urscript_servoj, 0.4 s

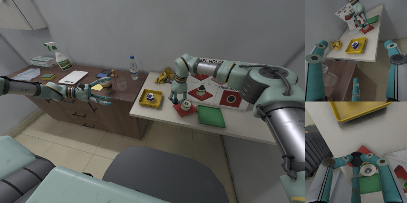R joints 97 7 -104 67 -108 96 -104, 578 -9 90, 0 0 -100, 69 -72 0, 22, tips 0 -18 146, 17 10 146, -17 9 146. L joints -34 112 -9 99 17 59 119, 463 371 161, 50 -81 -30, -85 -53 1, 142, tips 0 82 147, 71 -41 147, -71 -41 147. Torso joints 330. Base. Camera 104 23 546, 67 17 -72, 25 -97 0
servoj([1.6883, 0.1173, -1.8226, 1.1711, -1.8765, 1.6696, -1.8149]) # right
rq_move(216) # right
set_thumb([0.000, -0.018, 0.146]) # right
set_index([0.017, 0.010, 0.146]) # right
set_middle([-0.017, 0.009, 0.146]) # right
servoj([-0.5869, 1.9544, -0.1653, 1.7339, 0.3045, 1.0267, 2.0761]) # left
rq_move(0) # left
set_thumb([0.000, 0.082, 0.147]) # left
set_index([0.071, -0.041, 0.147]) # left
set_middle([-0.071, -0.041, 0.147]) # left
set_torso([0.330])
set_base([0.000, 0.000, 0.0000])

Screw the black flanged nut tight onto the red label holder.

servoj([1.7221, 0.2197, -1.8815, 1.1686, -1.8168, 1.6410, -2.4777]) # right
rq_move(242) # right
set_thumb([0.000, 0.002, 0.135]) # right
set_index([-0.007, -0.006, 0.130]) # right
set_middle([0.008, -0.003, 0.131]) # right
servoj([-0.5880, 1.9536, -0.1649, 1.7319, 0.3032, 1.0287, 2.0757]) # left
